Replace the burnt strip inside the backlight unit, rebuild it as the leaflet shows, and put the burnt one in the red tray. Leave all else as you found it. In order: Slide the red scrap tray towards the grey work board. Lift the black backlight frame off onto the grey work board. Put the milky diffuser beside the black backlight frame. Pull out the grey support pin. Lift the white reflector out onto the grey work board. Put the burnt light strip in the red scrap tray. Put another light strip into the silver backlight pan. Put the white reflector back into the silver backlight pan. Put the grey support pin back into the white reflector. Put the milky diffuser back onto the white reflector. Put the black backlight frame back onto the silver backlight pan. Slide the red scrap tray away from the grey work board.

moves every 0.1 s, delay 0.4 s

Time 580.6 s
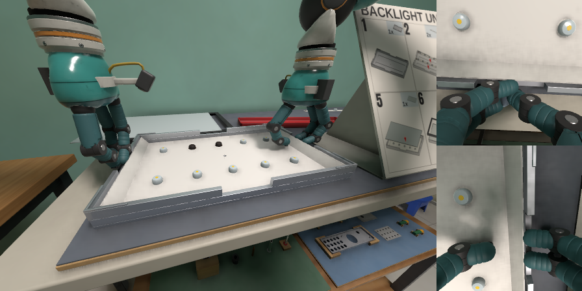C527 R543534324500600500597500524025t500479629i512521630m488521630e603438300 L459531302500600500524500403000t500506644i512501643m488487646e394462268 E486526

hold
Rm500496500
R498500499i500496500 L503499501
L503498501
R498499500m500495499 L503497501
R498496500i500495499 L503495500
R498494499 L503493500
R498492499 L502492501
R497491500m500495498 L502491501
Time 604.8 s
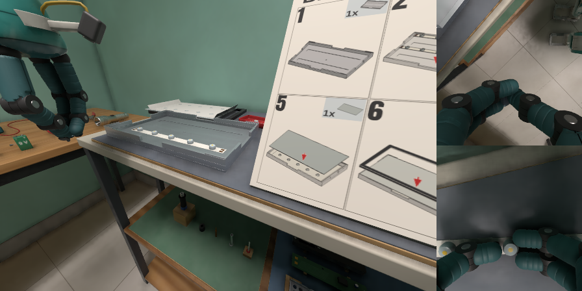C527 R651537340504600506579500439010t500485629i512511631m488512630e632446271 L448517299500600500525500403000t500507645i512501644m488487646e386453258 E486526

Rt500502499i500497499m500498499
Rt500505498i500496499
hold
Rt500504498m500498499
hold
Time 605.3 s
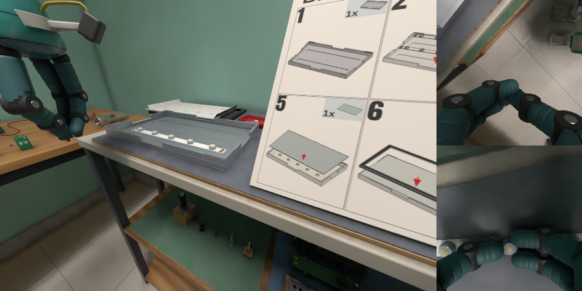C527 R651537340504600506579500439006t500486630i512509630m488509631e632446271 L448517299500600500525500403000t500507645i512501644m488487646e386453258 E486526

hold
R500498500
R500493500
R500484500i500496498
R500477500t500503499
R500472500m500497498
R500471500
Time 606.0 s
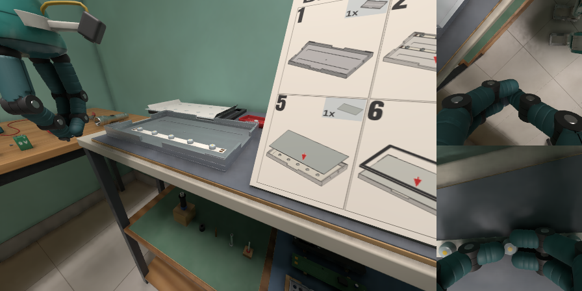C527 R651536340504600506579500439005t500487629i512509631m488509631e632446271 L448517299500600500525500403000t500507645i512501644m488487646e386453258 E486526

R500481500
hold
hold
hold
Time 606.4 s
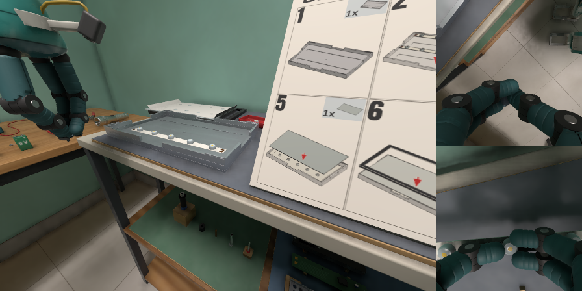C527 R651525340504600506579501439005t500487629i512509631m488509631e634445267 L448517299500600500525500403000t500507645i512501644m488487646e386452258 E486526

hold
R477499502499496500500
R454499504499493500500
R445498505500491499500
R447498504500491499500
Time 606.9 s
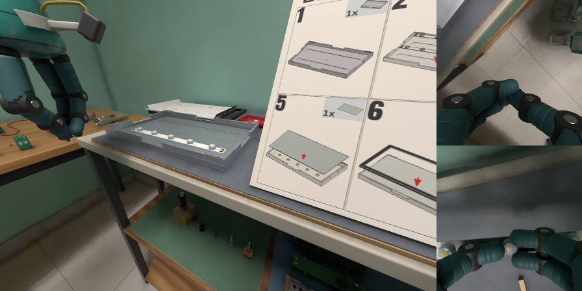C527 R651522340504600506579500439005t500487629i512509631m488509631e634444266 L448517299500600500525500403000t500507645i512501644m488487646e386453258 E486526

R447498504500491500500
R447499504500491500500
R447499504500491500500
R447499504499491500500
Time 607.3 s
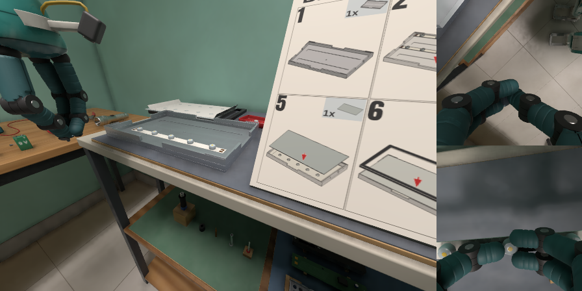C527 R632522341505600506585499448005t500487629i512509631m488509631e634444266 L448517299500600500525500403000t500507645i512501644m488487646e386453258 E486526

R447499504499491500500t500502499i500495497e487495521
R447499504500490500500e484493523
R447498504500490500500
R446498504500491500500
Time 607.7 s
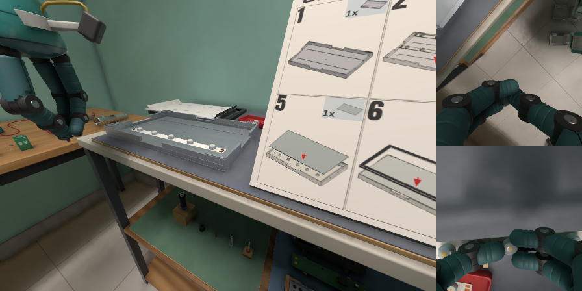C527 R611521343504600507591499459005t500487629i512509631m488509631e631443271 L448517299500600500525500403000t500507645i512501644m488487646e386453258 E486526

R447498504500491500500
R447499504500491500500
R447499504499491500500e470495528
R446498504500491500500t500503498i500497498e468493526
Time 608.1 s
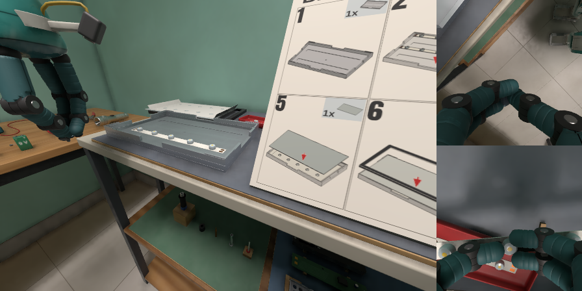C527 R584520345504600506597498474005t500487629i512508631m488509631e624441281 L448517299500600500525500403000t500507645i512501644m488487646e386453258 E486526

R446498504500491500500
R447499504500491500500
R448499504500491500500
R447499504500490500500
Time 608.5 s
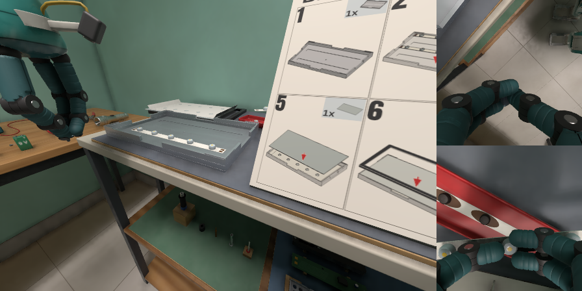C527 R561520346504600506599497488005t500487629i512508631m488509631e613439293 L448517299500600500525500403000t500507645i512501644m488487646e386452258 E486526

R447498504500490500500e458499518
R451498504500492500500e459498515
R470499502500495500500
R490500500
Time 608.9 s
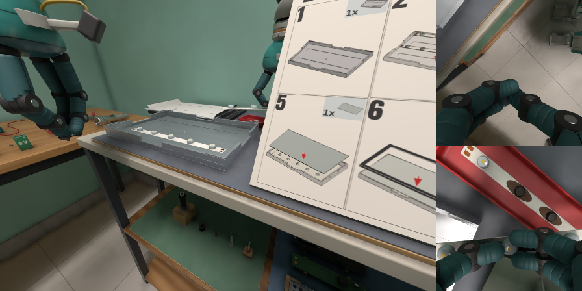C527 R537519348504600507600496502005t500487629i512508631m488509631e597439304 L448517299500600500525500403000t500507645i512501644m488487646e386452258 E486526

R500500500
hold
hold
hold
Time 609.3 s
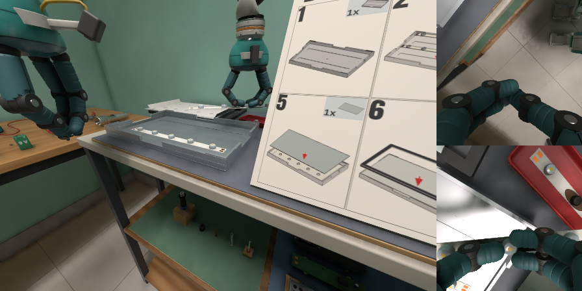C527 R520518349504600507599495512005t500487629i512508631m488509631e581438310 L448517299500600500525500403000t500507645i512501644m488487646e386452258 E486526

B500501499
B501503497
B503506495
B504509492
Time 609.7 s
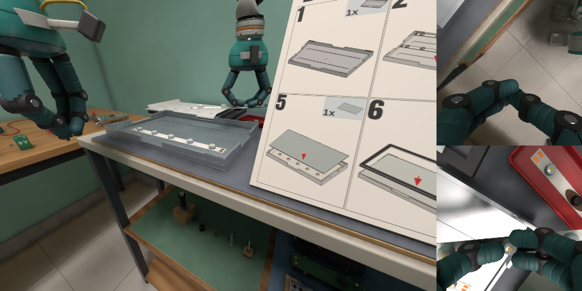C527 R520518349503600507599496512005t500487629i512508631m488509631e581438311 L448517299500600500525500403000t500507645i512501644m488487646e386452258 E486526

B505512489
B507514486
B508517483
B509520480
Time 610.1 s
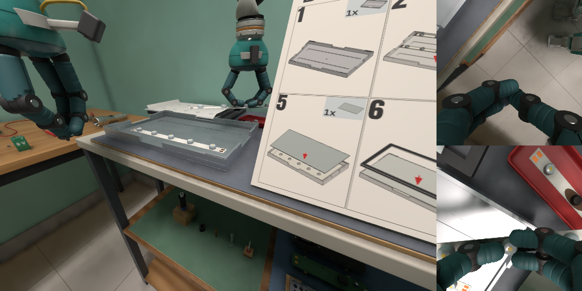C527 R520518349503600507599496512005t500487629i512508631m488509631e581439311 L448517299500600500525500403000t500507645i512501644m488487646e386452258 E486526

B510523478
B512525476
B513527474
B513529472
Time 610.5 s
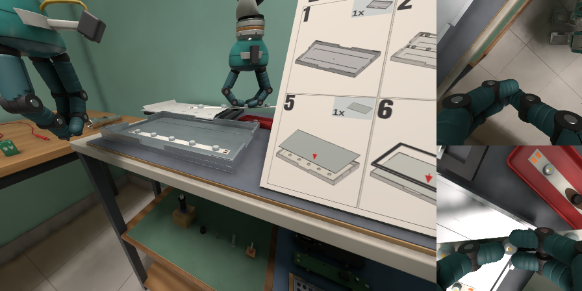C527 R520518349503600507599496512005t500487629i512508631m488509631e581439311 L448517299500600500525500403000t500507645i512501644m488487646e386452257 E486526

B514530470
B515532469
B516534467
B517536466
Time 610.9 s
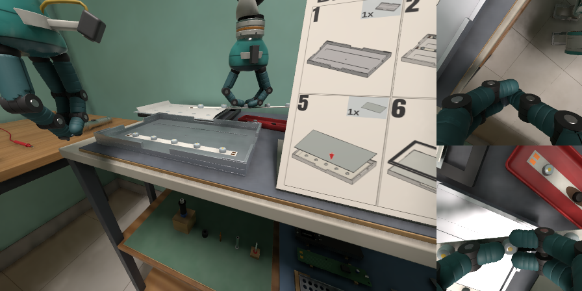C527 R520518349503600507599496512005t500487629i512508631m488509631e582438311 L448517299500600500525500403000t500507645i512501644m488487646e387452257 E486526

B518537464
B518537463
B518537463
B518538463
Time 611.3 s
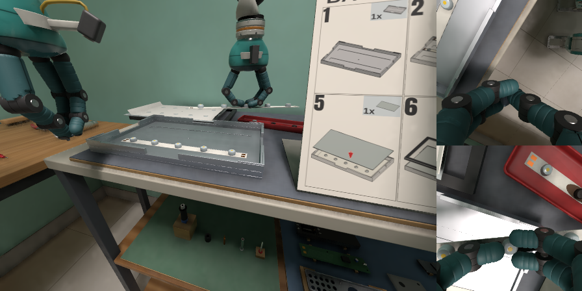C527 R520518349503600507599496512005t500487629i512508631m488509631e582439311 L448517299500600500525500403000t500507645i512501644m488487646e387452256 E486526

B518538463
B518538463
B518538464
B518538464
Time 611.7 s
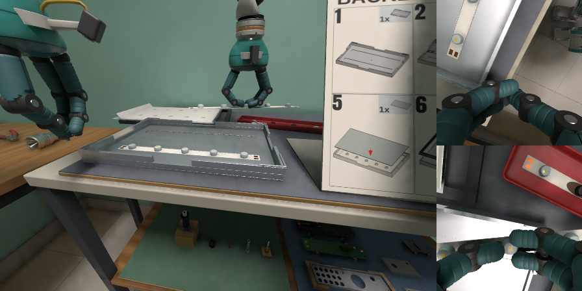C527 R520518349503600507599496512005t500487629i512508631m488509631e582439311 L448517299500600500525500403000t500507645i512501644m488487646e387452256 E486526

B517536464
B517535465
B516534467
B515533468
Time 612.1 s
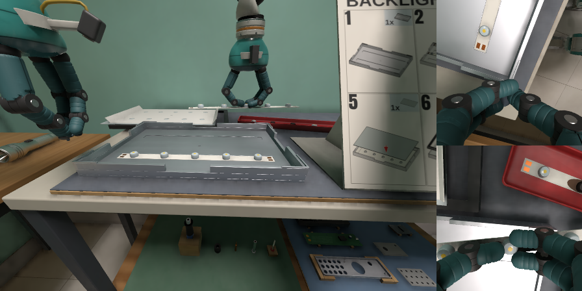C527 R520518349503600507599496512005t500487629i512508631m488509631e582439311 L448517299500600500525500403000t500507645i512501644m488487646e387452256 E486526

B515531470
B514530472
B513528473
B512525475
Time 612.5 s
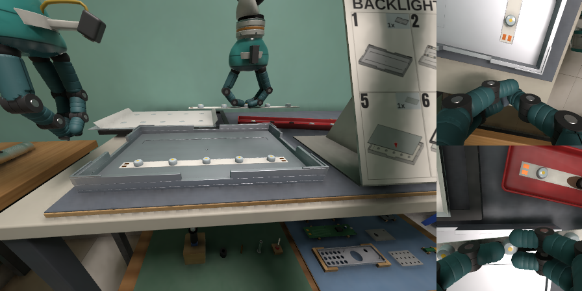C527 R520518349503600507599496512005t500487629i512508631m488509631e582438311 L448517299500600500525500403000t500507645i512501644m488487646e387452257 E486526

B511523477
B509521480
B508518483
B507515485
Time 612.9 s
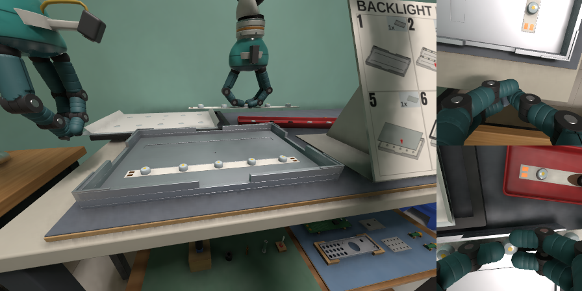C527 R520518349503600507599496512005t500487629i512508631m488509631e582439311 L448517299500600500525500403000t500507645i512501644m488487646e387452257 E486526

B506512488
B504509491
B503507494
B501504496
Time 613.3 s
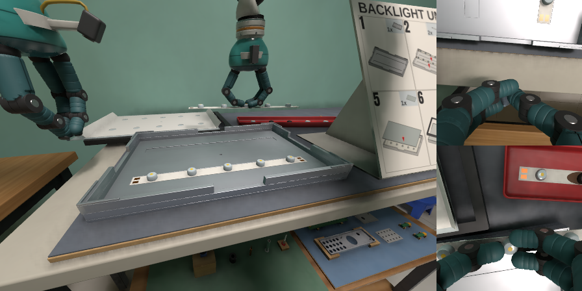C527 R520518349503600507599496512005t500487629i512508631m488509631e582439311 L448517299500600500525500403000t500507645i512501644m488487646e387452258 E486526

hold
hold
hold
Rt500502500i500496498
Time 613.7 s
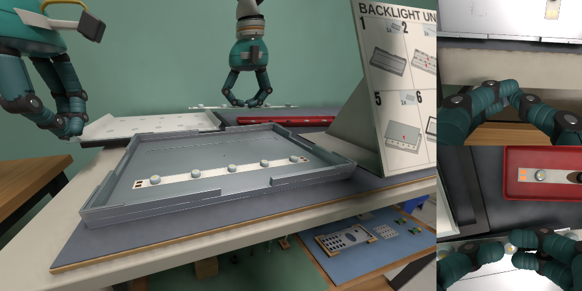C527 R520518349503600507599496512005t500487629i512508631m488509631e581439311 L448517299500600500525500403000t500507645i512501644m488487646e386452258 E486526

hold
hold
Rt500503498i500497498
hold
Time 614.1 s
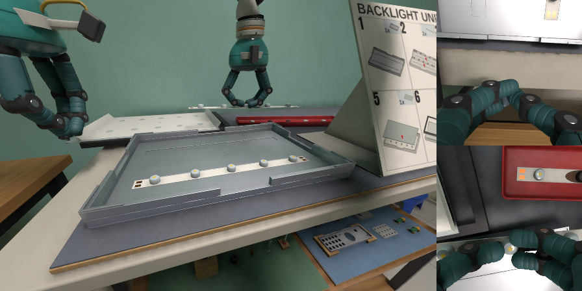C527 R520518349503600507599496512005t500487629i512508631m488509631e581439311 L448517299500600500525500403000t500507645i512501644m488487646e386452258 E486526

hold
R486503483500498501500
R473506467500496502500
R468507461500495502500
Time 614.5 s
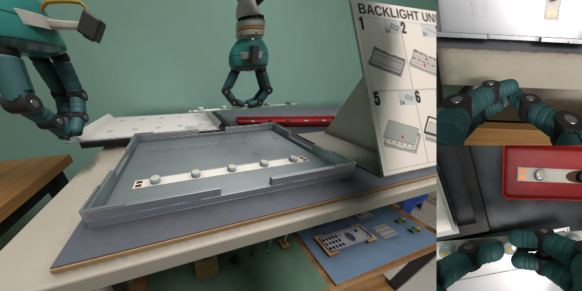C527 R520518349503600507599496512005t500487629i512508631m488509631e581439311 L448517299500600500525500403000t500507645i512501644m488487646e386452258 E486526

R469508462500495501500
R472510466499495501500
R477514472499496502500e482503504
R487521484e485507504
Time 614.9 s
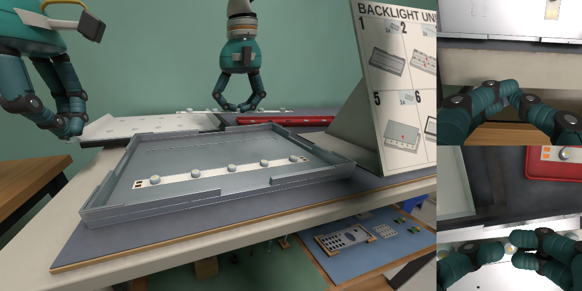C527 R513520340501600507599498516005t500487629i512508631m488509631e579438311 L448517299500600500525500403000t500507645i512501644m488487646e386452258 E486526

R495525497
R499516502
R501507500
hold
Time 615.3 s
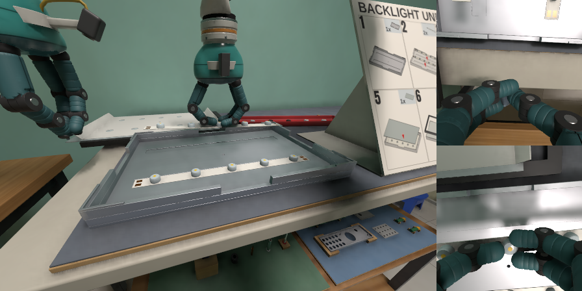C527 R502525326499600506597499522005t500487629i512508631m488509631e571438313 L448516299500600499525499403000t500507645i512501644m488487646e386452259 E486526

R500500500
hold
hold
hold
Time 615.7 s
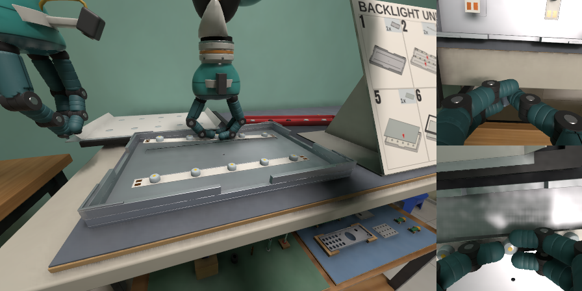C527 R501531326499600506598500522005t500487629i512508631m488509631e569442314 L448516299500600500525500403000t500507645i512501644m488487646e386452258 E486526

R500504500501500498500
R500507500502500497500
R500506500501500498500
R500504501
hold
R500502500
